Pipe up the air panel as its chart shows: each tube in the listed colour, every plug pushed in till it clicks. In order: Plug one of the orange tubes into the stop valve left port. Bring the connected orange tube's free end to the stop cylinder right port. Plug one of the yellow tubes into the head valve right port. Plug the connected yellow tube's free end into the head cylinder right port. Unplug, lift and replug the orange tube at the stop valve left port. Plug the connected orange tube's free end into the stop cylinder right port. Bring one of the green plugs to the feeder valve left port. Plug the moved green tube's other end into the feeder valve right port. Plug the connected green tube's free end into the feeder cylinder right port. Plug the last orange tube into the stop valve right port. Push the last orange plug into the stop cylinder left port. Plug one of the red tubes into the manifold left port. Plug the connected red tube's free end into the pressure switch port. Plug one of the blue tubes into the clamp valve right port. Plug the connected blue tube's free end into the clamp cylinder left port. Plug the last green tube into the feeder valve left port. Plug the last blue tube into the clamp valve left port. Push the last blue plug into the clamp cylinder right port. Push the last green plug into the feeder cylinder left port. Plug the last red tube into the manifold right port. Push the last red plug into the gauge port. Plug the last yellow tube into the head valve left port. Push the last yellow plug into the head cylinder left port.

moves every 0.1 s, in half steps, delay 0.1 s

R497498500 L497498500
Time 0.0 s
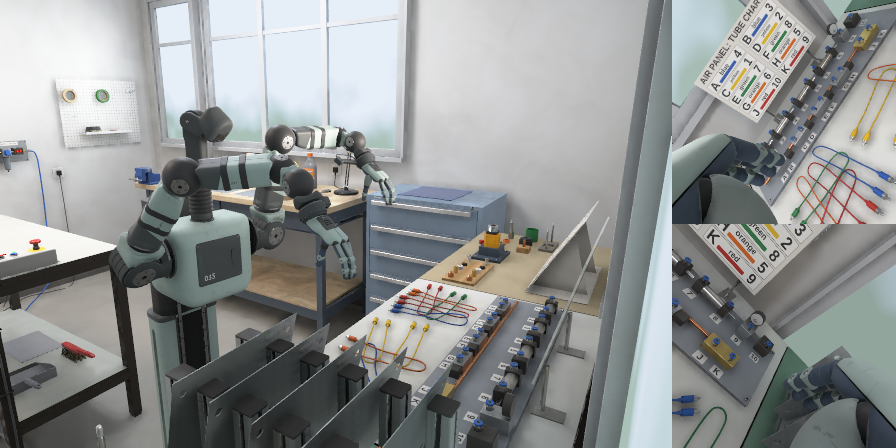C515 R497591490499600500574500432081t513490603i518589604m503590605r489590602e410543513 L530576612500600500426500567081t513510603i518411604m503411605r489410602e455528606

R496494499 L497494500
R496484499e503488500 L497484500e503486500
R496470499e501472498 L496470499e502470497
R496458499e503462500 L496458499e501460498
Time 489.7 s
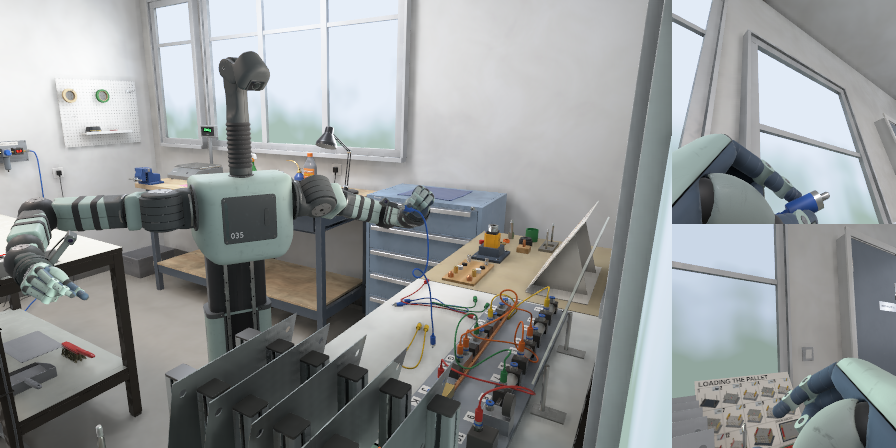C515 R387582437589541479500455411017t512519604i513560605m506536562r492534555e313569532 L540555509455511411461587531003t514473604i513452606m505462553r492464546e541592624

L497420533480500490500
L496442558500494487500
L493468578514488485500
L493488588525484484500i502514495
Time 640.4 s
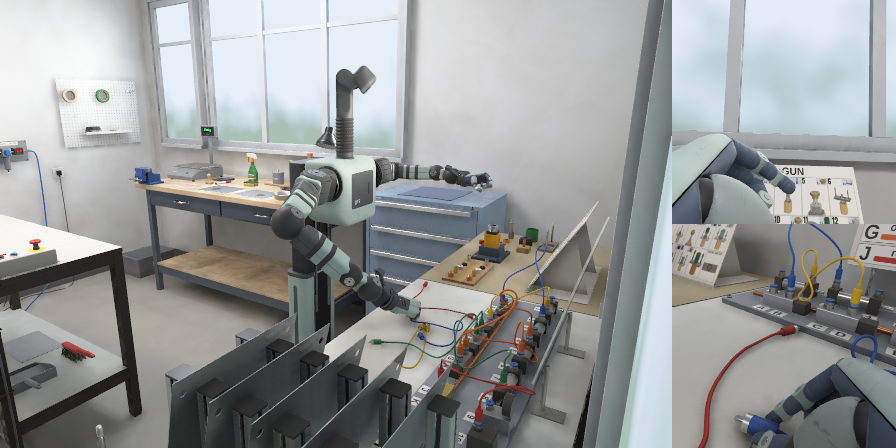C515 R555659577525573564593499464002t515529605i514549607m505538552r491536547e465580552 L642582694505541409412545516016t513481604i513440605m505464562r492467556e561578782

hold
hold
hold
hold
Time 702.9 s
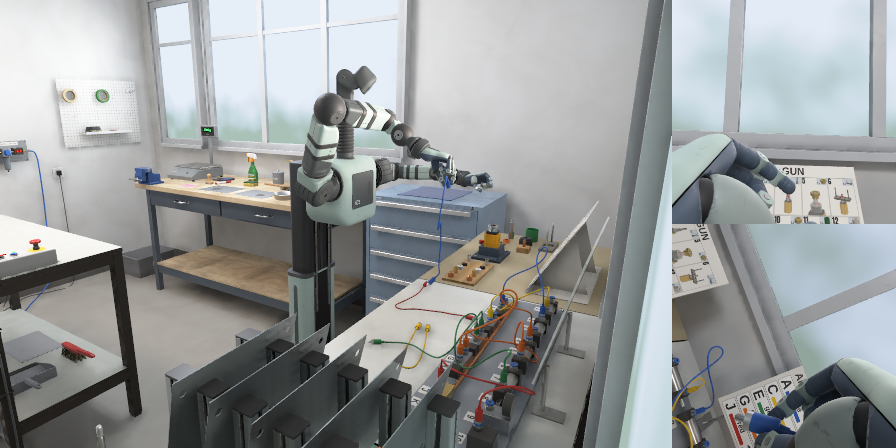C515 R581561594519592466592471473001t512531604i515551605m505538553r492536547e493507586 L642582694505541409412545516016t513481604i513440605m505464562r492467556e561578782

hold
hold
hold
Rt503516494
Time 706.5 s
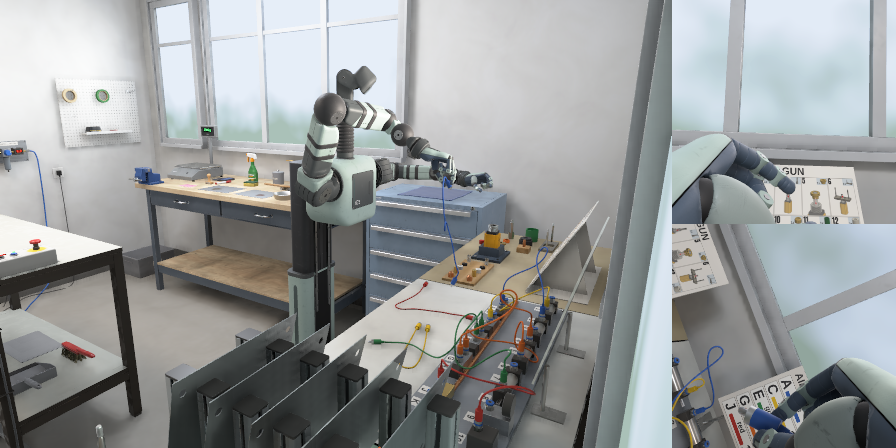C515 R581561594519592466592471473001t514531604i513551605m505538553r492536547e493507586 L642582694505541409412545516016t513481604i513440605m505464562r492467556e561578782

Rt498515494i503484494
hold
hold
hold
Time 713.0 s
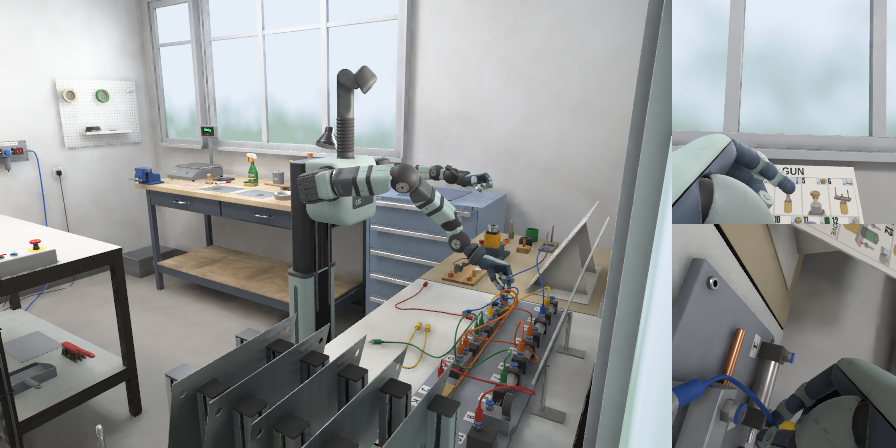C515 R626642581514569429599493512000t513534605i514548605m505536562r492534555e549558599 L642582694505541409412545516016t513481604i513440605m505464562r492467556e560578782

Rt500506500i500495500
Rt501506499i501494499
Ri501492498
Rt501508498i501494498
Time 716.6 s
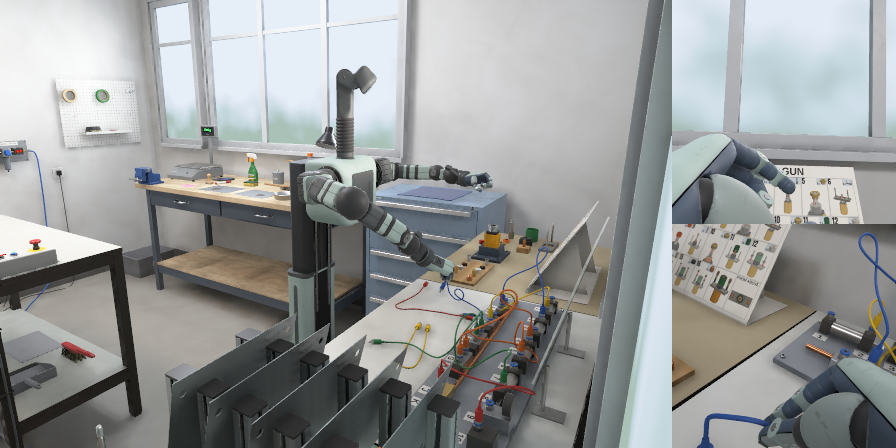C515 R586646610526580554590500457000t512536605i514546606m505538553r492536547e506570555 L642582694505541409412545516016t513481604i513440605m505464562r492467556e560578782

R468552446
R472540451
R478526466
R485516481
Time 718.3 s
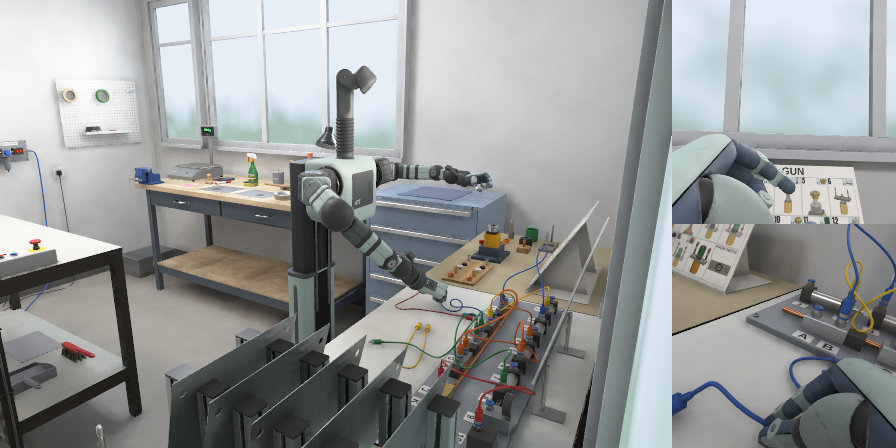C515 R580656599526580554590500457000t512536605i514546606m505538553r492535548e498575553 L642582694505541409412545516016t513481604i513440605m505464562r492467556e560578782

Rt501481499i499516499m500499504r500499505
Rt500487500i499510500m500500502
R497500500t500495500i500503500m500500502r500499502
hold
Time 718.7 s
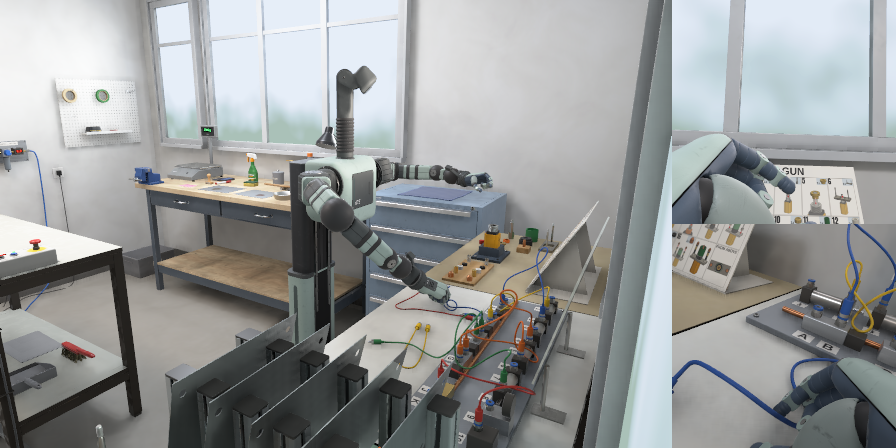C515 R580656599526580554590500457016t513520604i513560605m505537559r492534554e498575553 L642582694505541409412545516016t513481604i513440605m505464562r492467556e560578782

Rm500500502
Rm500500502
hold
hold
R500494500500494500500m500500501
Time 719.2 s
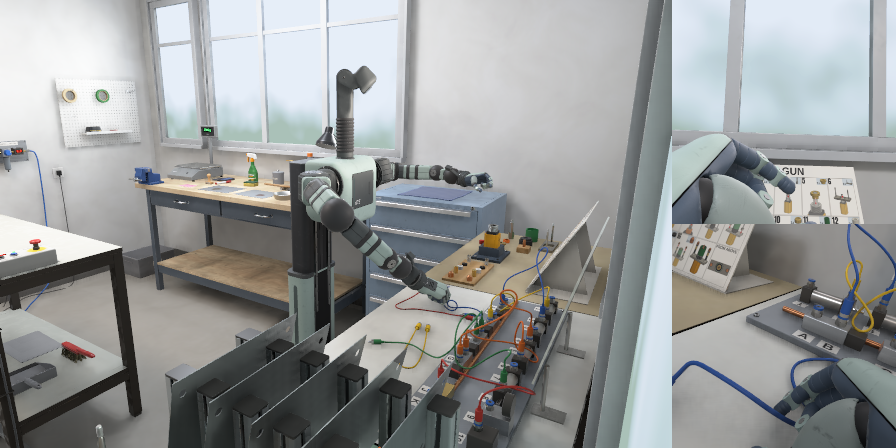C515 R580657599526580554590500457017t513519605i513560605m505537562r492534555e498575553 L642582694505541409412545516016t513481604i513440605m505464562r492467556e560578782

R500484500497482500500
R502478501494472501500
R502476504493468500500
R505476506493466500500
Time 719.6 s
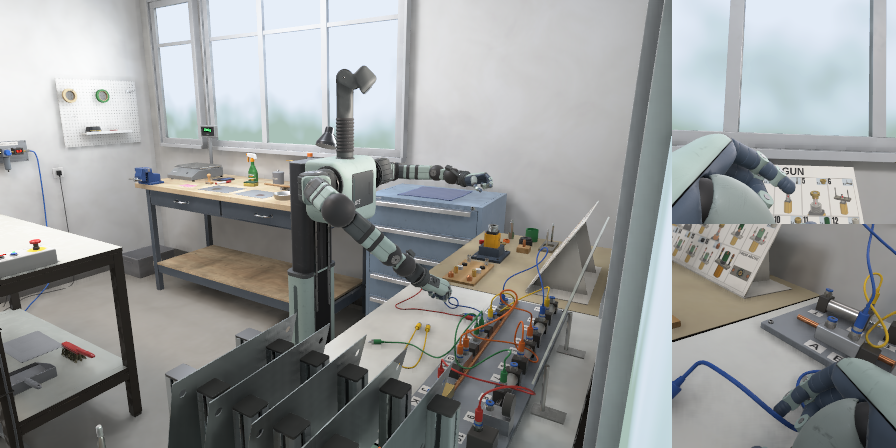C515 R580653599516582555597499474017t513519605i513560605m505537562r492534555e500570553 L642582694505541409412545516016t513481604i513440605m505464562r492467556e560578782

R507478508494466501500e521480506
R512480511494468501500e524484508
R512486514493468500500
R512492517493468500500
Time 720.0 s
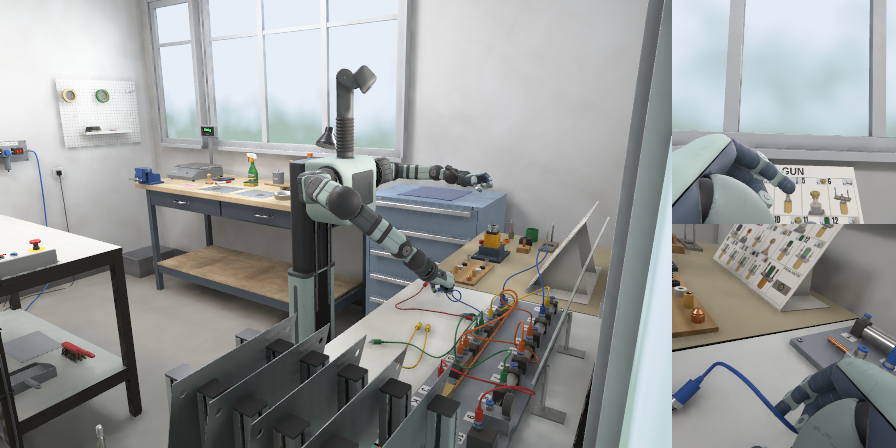C515 R582649601503584554600499496017t513519605i513560605m505537562r492534555e503567554 L642582694505541409412545516016t513481604i513440605m505464562r492467556e560578782

R515494517494468501500
R517500518494468501500
R515502519493468500500
R511502516494474501500
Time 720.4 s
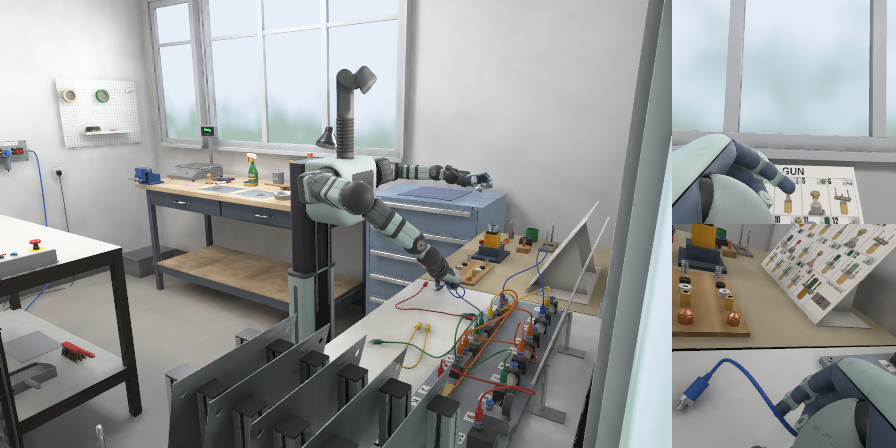C515 R586649605490587549598499521017t513519605i513560605m505537562r492534555e512564558 L642582694505541409412545516016t513481604i513440605m505464562r492467556e560578782

R504498505497486500500
hold
R496498499
hold
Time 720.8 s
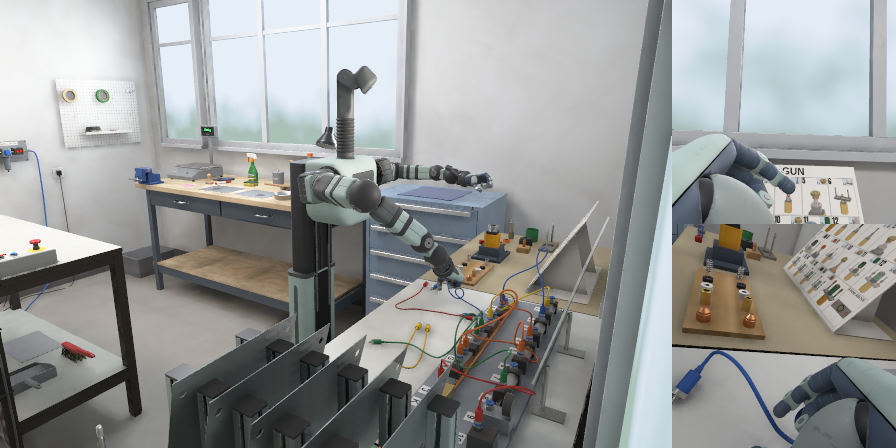C515 R587649606486588546595500530017t513519605i513560605m505537562r492534555e517564560 L642582694505541409412545516016t513481604i513440605m505464562r492467556e560578782

hold
hold
hold
hold
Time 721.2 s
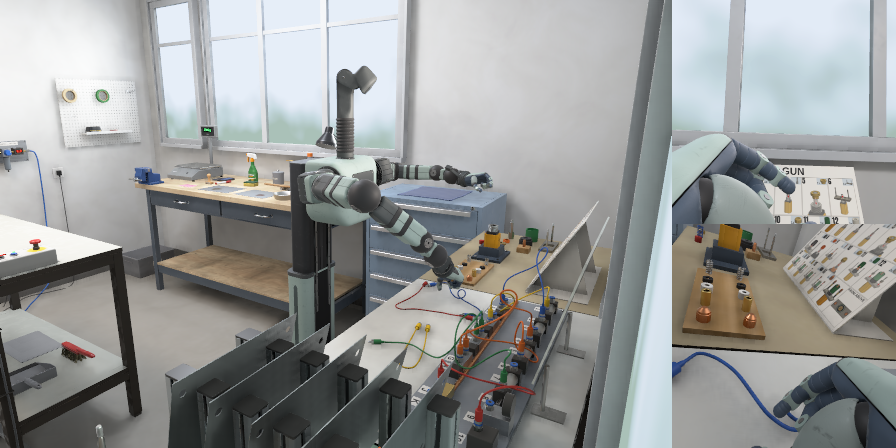C515 R587649606486587546596500530017t513519605i513560605m505537562r492534555e517564560 L642582694505541409412545516016t513481604i513440605m505464562r492467556e560578782

hold
R498486499
R498470499
R497450500
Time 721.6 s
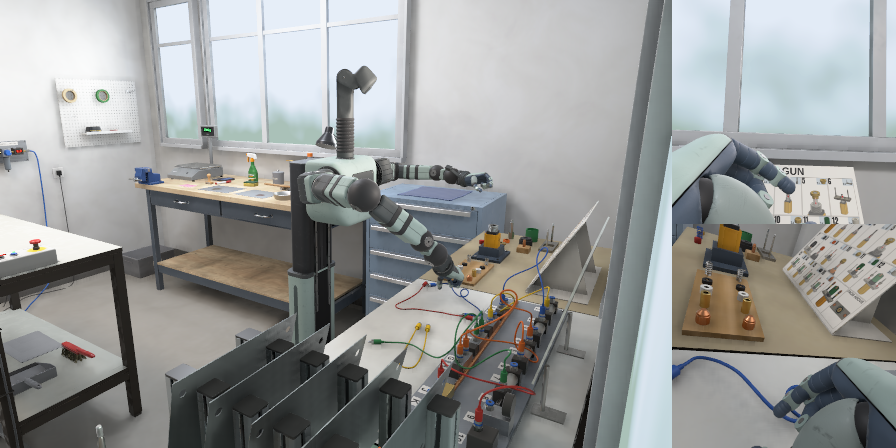C515 R587647606486588546596500529017t513519605i513560605m505537562r492534555e516563560 L642582694505541409412545516016t513481604i513440605m505464562r492467556e560578782

R496436502500498500500
R495432504500486500500
R496434505502474501500
R496438505500466503500
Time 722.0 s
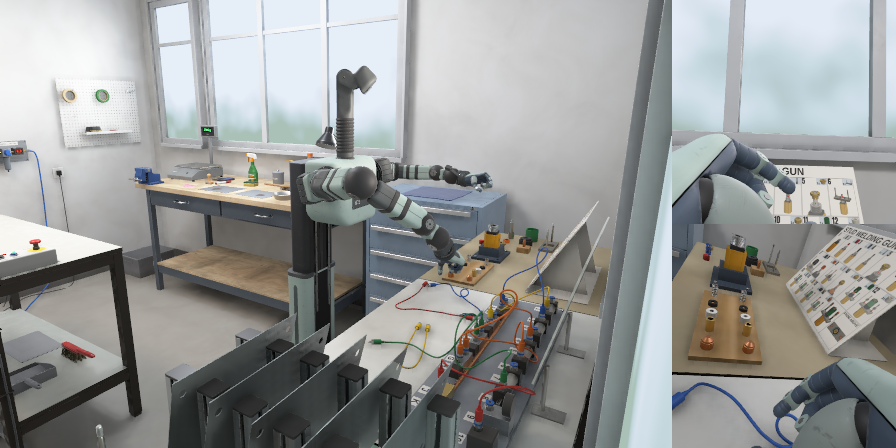C515 R586634607483587545593500536017t513519605i513560605m505537562r492534555e514555560 L642582694505541409412545516016t513481604i513440605m505464562r492467556e560578782

R498440506502462501500
R498440506502462501500
R495440506502460501500
R495440506502460501500
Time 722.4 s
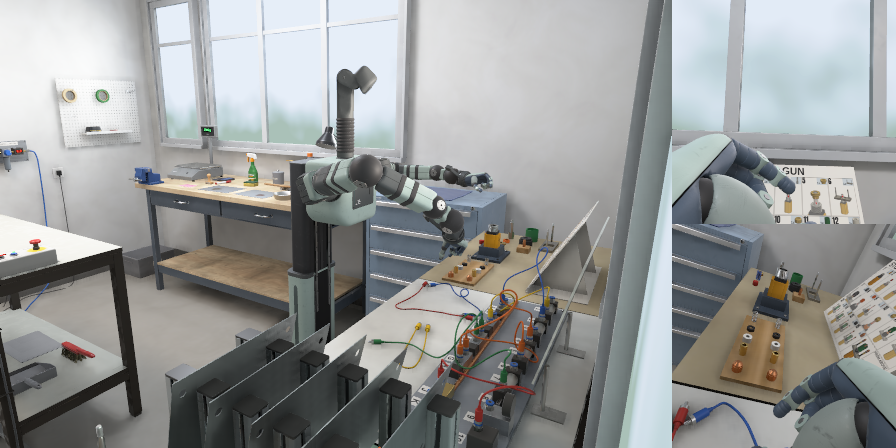C515 R586619608468587538577501564017t513519605i513560605m505537562r492534555e519545566 L642582694505541409412545516016t513481604i513440605m505464562r492467556e560578782

R494442508502462501500
R492446511500464503500
R491458516500464503500
R489492517500466500500
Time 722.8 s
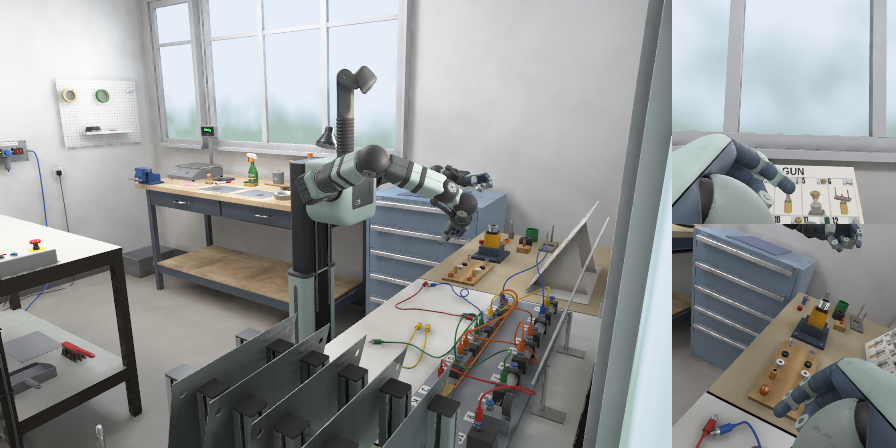C515 R585609609458586529559501581017t513519605i513560605m505537562r492534555e523541571 L642582694505541409412545516016t513481604i513440605m505464562r492467556e560578782

R489528514502468501500
R490550513502466501500
R493556512502464501500
R494558511502462501500
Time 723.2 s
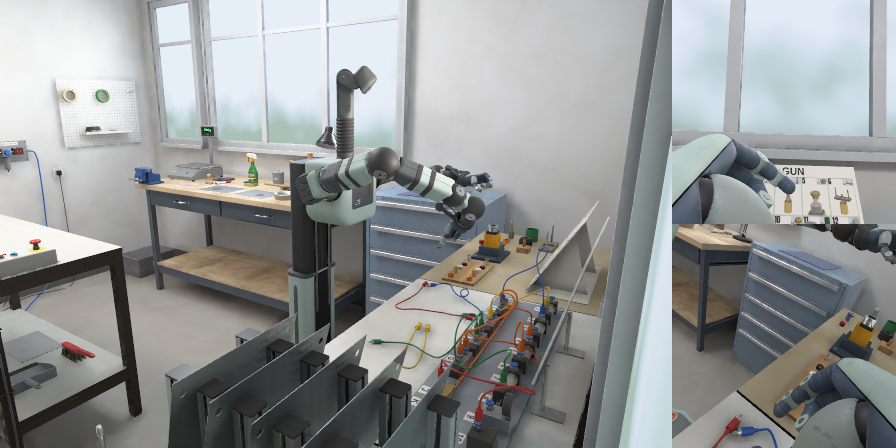C515 R583616612451586518536501593017t513519605i513560605m505537562r492534555e531543577 L642582694505541409412545516016t513481604i513440605m505464562r492467556e560578782

R493558510500462500500
R493556510500462500500
R493552510502466501500
R494532505500478500500
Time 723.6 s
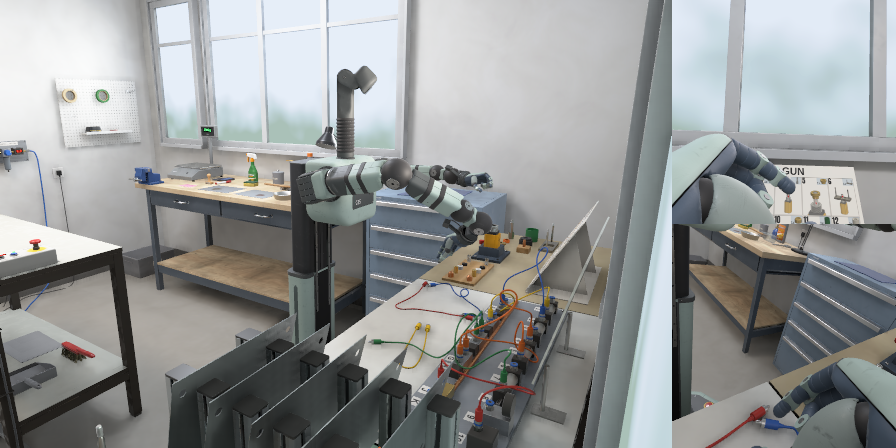C515 R582629614447585503505500600017t513519605i513560605m505537562r492534555e543555588 L642582694505541409412545516016t513481604i513440605m505464562r492467556e560578782

hold
hold
hold
hold
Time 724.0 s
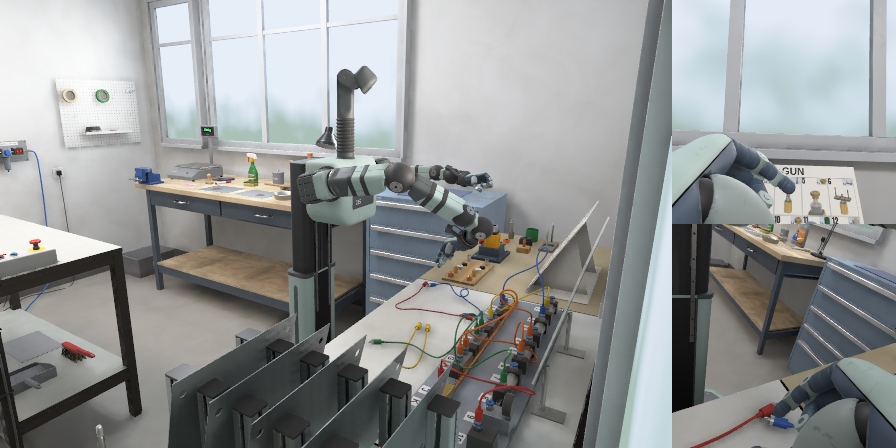C515 R582631614447585501502500600017t513519605i513560605m505537562r492534555e544556589 L642582694505541409412545516016t513481604i513440605m505464562r492467556e560578782

R497500500
hold
R496502499
hold
hold
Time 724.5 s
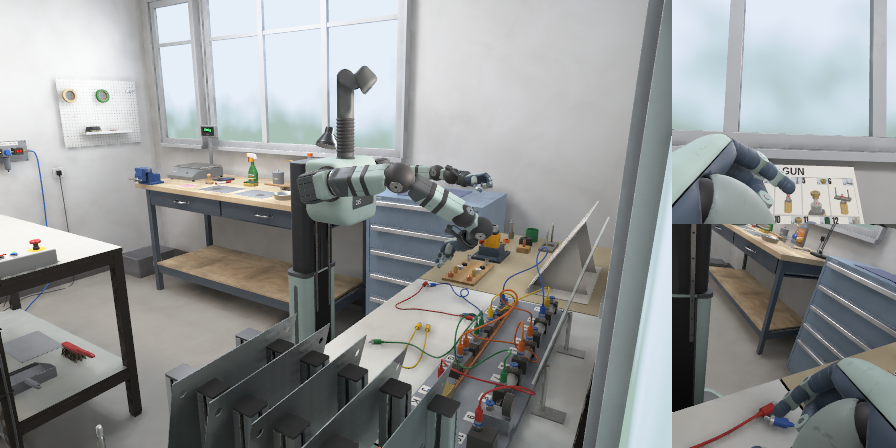C515 R582631614447585501502500600017t513519605i513560605m505537562r492534555e544556589 L642582694505541409412545516016t513481604i513440605m505464562r492467556e560578782

hold
B500500501
B500500510
R497498500 B499499526
B499497543
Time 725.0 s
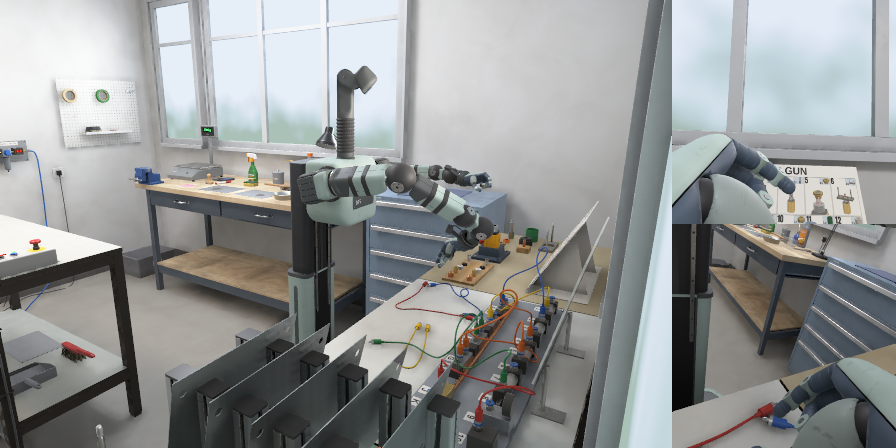C515 R583631616447585500500500600017t513519605i513560605m505537562r492534555e545556590 L642582697507541409412545514016t513481604i513440605m505464562r492467556e559578783

B498497555
R494498501500500500500 B498497561
B498497561
B499497554
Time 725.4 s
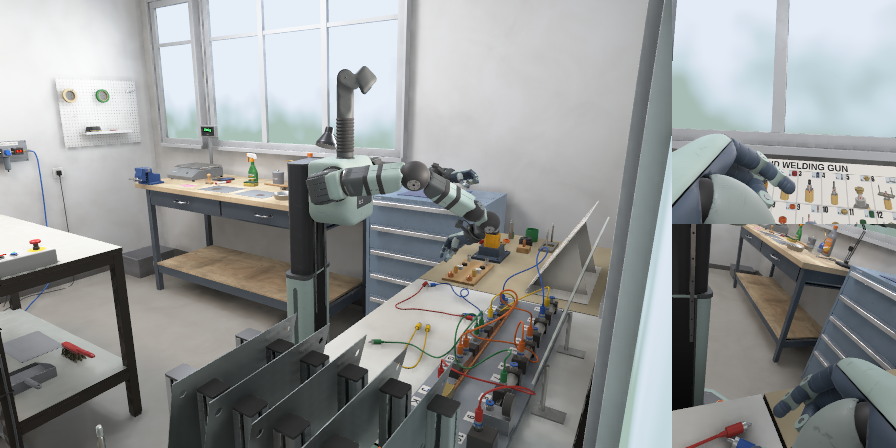C515 R591631631448585491483500599017t513519605i513560605m505537562r492534555e557556598 L635582721522541412411545499016t513481604i513440605m505464562r492467556e541578791

B499498541
B499499523
hold
hold
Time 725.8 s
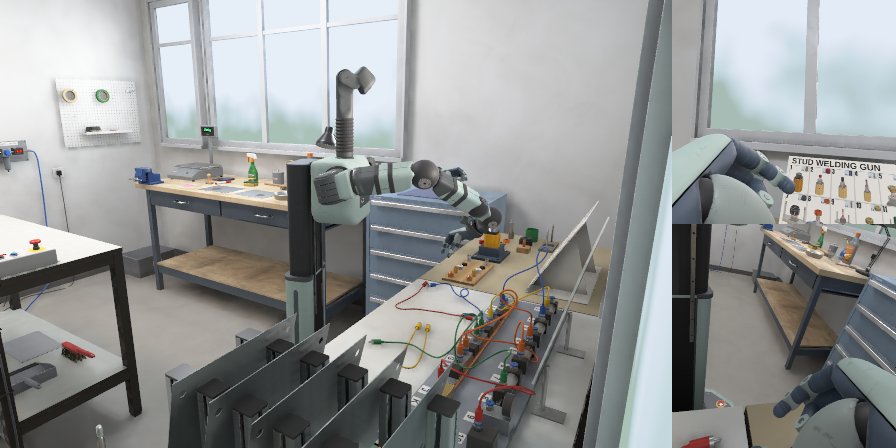C515 R594631641449585486473500596017t513519605i513560605m505537562r492534555e565556606 L629582735531541414411545490016t513481604i513440605m505464562r492467556e525578796

hold
R498498499
hold
hold
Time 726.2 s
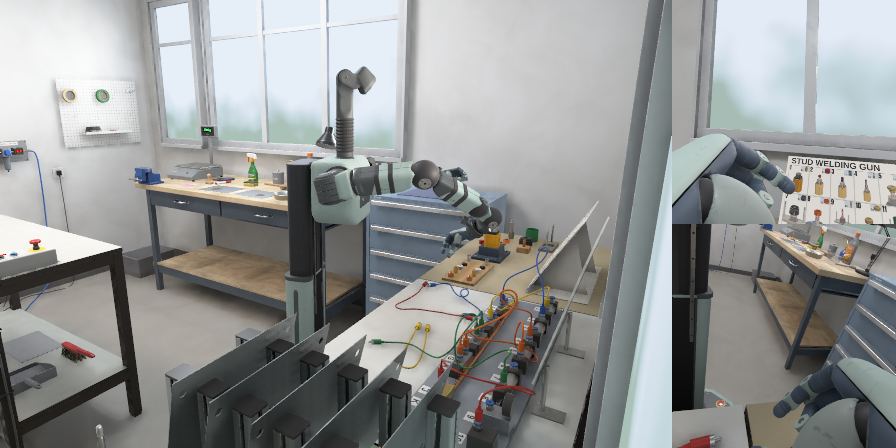C515 R595631641449585486473500596017t513519605i513560605m505537562r492534555e565556606 L629582735531541414411545490016t513481604i513440605m505464562r492467556e525578796

hold
hold
R496526495
R496554492
R498558493
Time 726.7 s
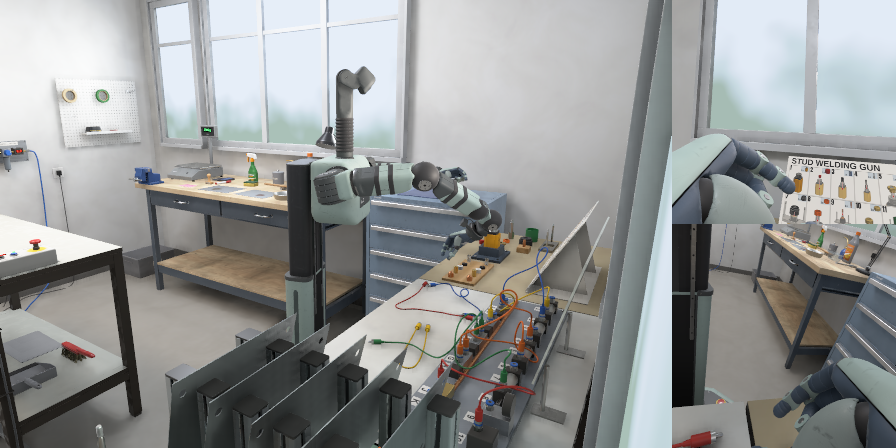C515 R594635640449585486473500596017t513519605i513560605m505537562r492534555e565558606 L629582735531541414411545490016t513481604i513440605m505464562r492467556e525578796

R498546499
R496526499
hold
hold
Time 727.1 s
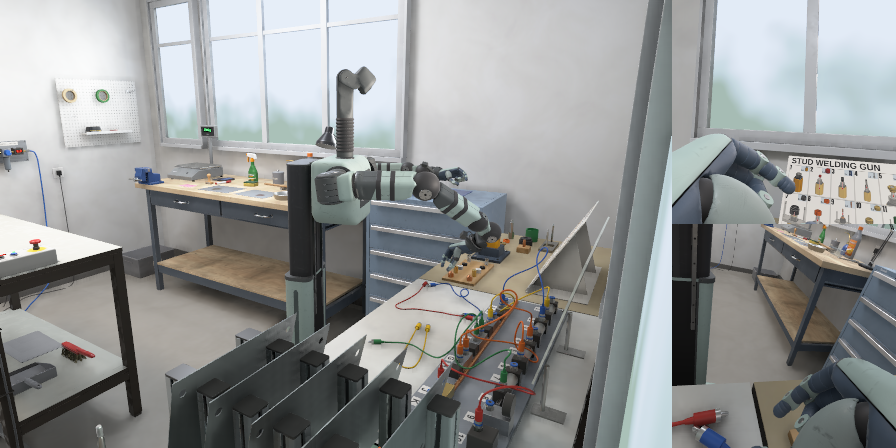C515 R594644640449585486473500596017t513519605i513560605m505537562r492534555e567565608 L629582735531541414411545490016t513481604i513440605m505464562r492467556e525578796

hold
hold
R498500499
R488504496t500503500i500498500
R466512492500502500500i500499500
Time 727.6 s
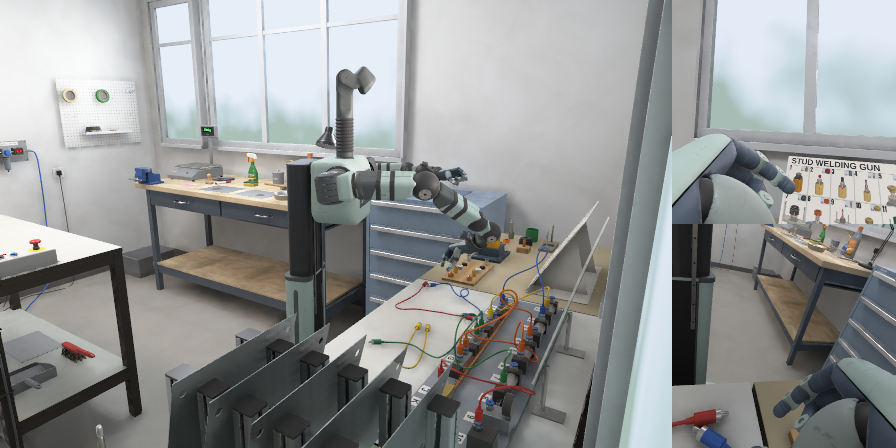C515 R594644640449585486473500596017t513519605i513560605m505537562r492534555e567565608 L629582735531541414411545490016t513481604i513440605m505464562r492467556e525578796

R454522488500504500500t501508498i501493499m500500499r500500499
R458534488t500501500i500499500m499500500r500499500
R469546491500502500500t500503500i500498500m499500500r500499500
R479552494500502500500t500507499i500494499m500500498r500500499
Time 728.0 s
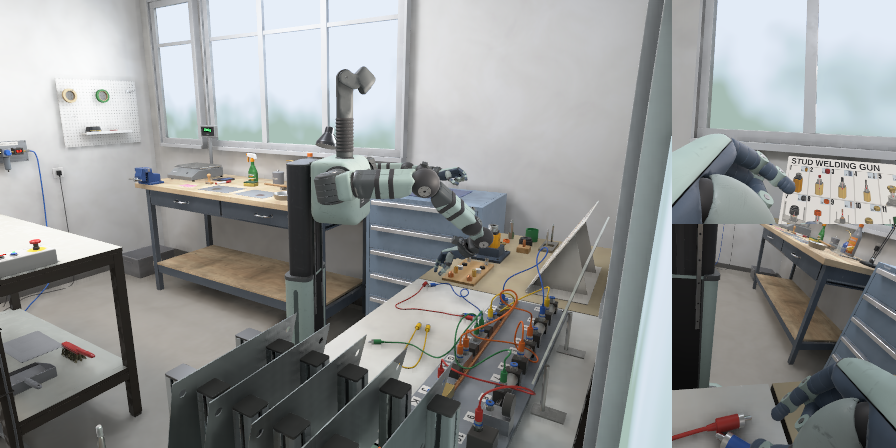C515 R587649638449585487475500597009t513524604i513556605m505537562r492534555e566563604 L629582735531541414411545490016t513481604i513440605m505464562r492467556e525578796

R490546497500504500500t499499500i499501500m501500500r500501500
R496530499i499501501
R496516499r500500501
hold
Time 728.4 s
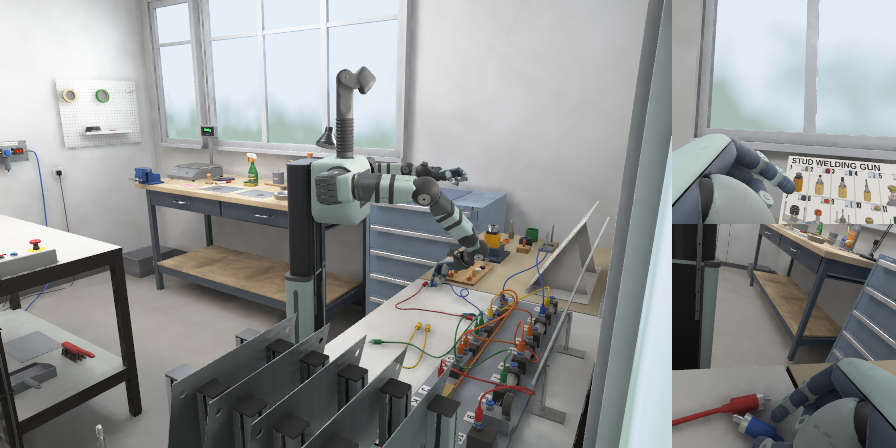C515 R584658637448585488477500597009t513525604i513556605m506536562r492534555e566569604 L629582735531541414411545490016t513481604i513440605m505464562r492467556e525578796

Rt500498501
Rt500498501i500501500
hold
R495504496t499502500i500496500
R494508495t499504500i500495500
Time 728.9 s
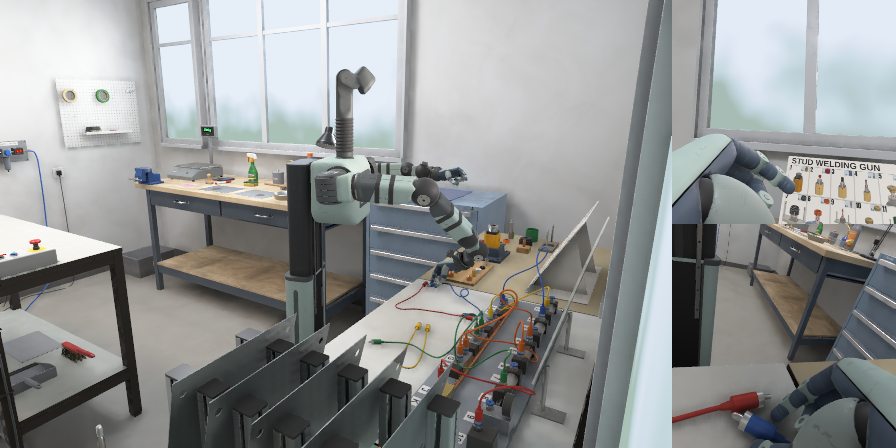C515 R584658638448585488477500597010t514524604i513556605m506537562r492534555e566569604 L629582735531541414411545490016t513481604i513440605m505464562r492467556e525578796

R492508494500502500500t499505500i500494500
Rt499505500i500493500
Rt499505500i501493500
Rt499503500i501492499
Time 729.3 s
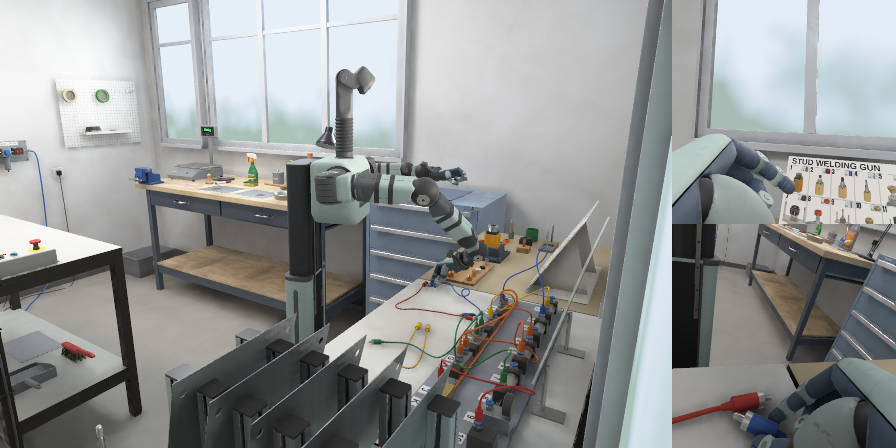C515 R584658638448585489477499597004t513527605i513552606m506537562r492534555e566569604 L629582735531541414411545490016t513481604i513440605m505464562r492467556e525578796

Rt500506498i501491497
R494510495t500512496i502485494m500500498r500500498
Rt501517493i503481491m500500497
Ri503482492r500500497
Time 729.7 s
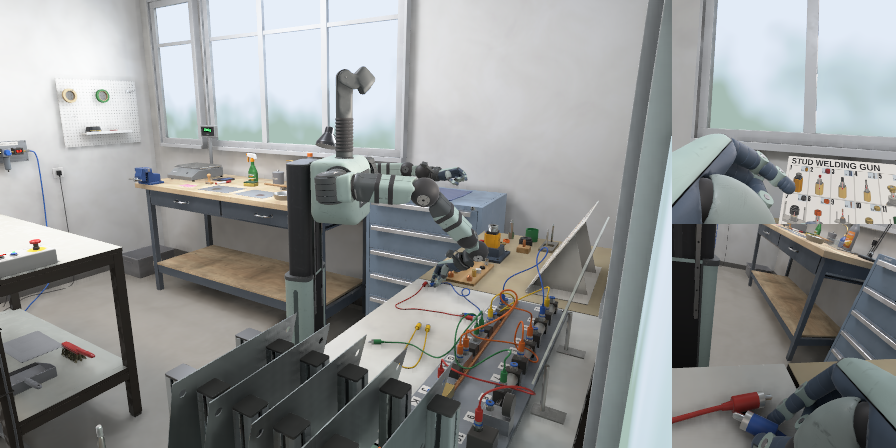C515 R584658637448585489478500597002t514529605i513550606m506537561r492534555e566570603 L629582735531541414411545490016t513481604i513440605m505464562r492467556e526578796

Rt500517494i503481493m500500497
Ri503482493r500500498
hold
Rm500500497r500500498
hold
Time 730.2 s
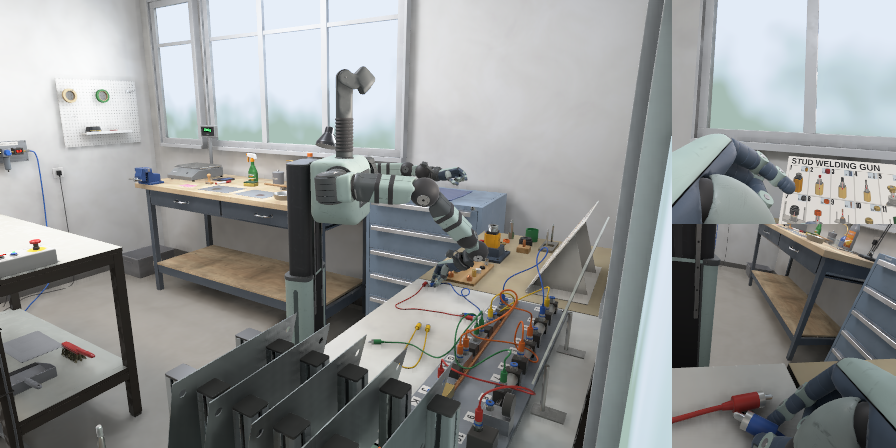C515 R584659637448585488478500597002t514529604i513549606m506537557r492534551e566570604 L629582735531541414411545490016t513481604i513440605m505464562r492467556e526578796

R494504495
R494498495m500500498r500500498
R496484495
R498468493
